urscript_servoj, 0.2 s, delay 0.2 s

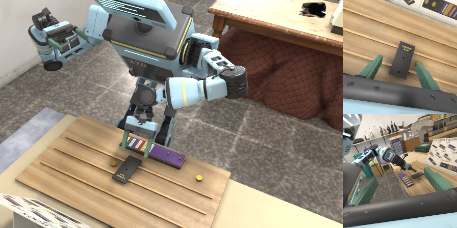R joints 63 46 21 138 -66 69 -4, 381 -208 1079, 34 94 -7, 94 -34 -4, 110. L joints 148 40 -116 117 -121 68 91, 597 185 849, 63 5 -77, 8 -100 0, 80. Torso joints 269. Camera 1271 533 1723, -71 -23 -67, -38 92 8
servoj([1.0909, 0.7957, 0.3582, 2.4140, -1.1599, 1.1964, -0.0749]) # right
rq_move(0) # right
servoj([2.5763, 0.6957, -2.0198, 2.0399, -2.1130, 1.1912, 1.5868]) # left
rq_move(70) # left
set_torso([0.269])

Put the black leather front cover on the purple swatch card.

servoj([1.0938, 0.7973, 0.3580, 2.4134, -1.1587, 1.1958, -0.0732]) # right
servoj([2.5482, 0.7179, -2.0294, 2.0314, -2.1446, 1.0810, 1.4674]) # left
